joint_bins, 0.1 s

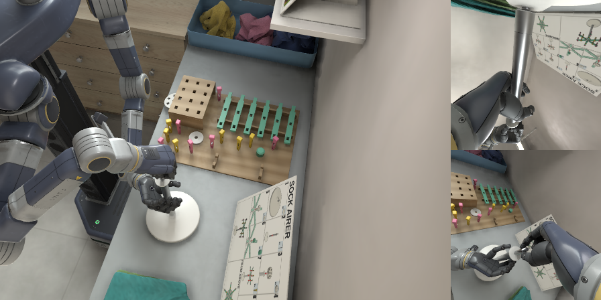R joints 77 78 -63 120 93 -83 1, 387 -225 1117, -1 0 -100, 76 65 -1, 0, tips 9 37 124, 20 54 126, 7 44 74, -10 41 65, -22 40 59. L joints -56 22 -22 48 -128 -63 10, 415 -217 981, 74 13 66, -30 94 15, 29, tips 15 -25 124, 21 -69 125, 4 -69 125, -13 -69 122, -27 -72 109. Torso joints 627. Base. Camera 623 -575 1893, -10 50 -86, 97 25 3

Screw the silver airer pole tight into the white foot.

128 128 128 128 128 128 128 0 128 128 127 128 128 128 128 128 128 128 128 128 128 128 128 128 128 128 128 128 128 128 78 128 128 128 128 128 128 128 128 128 128 128 128 128 128 128 128 128 128 128
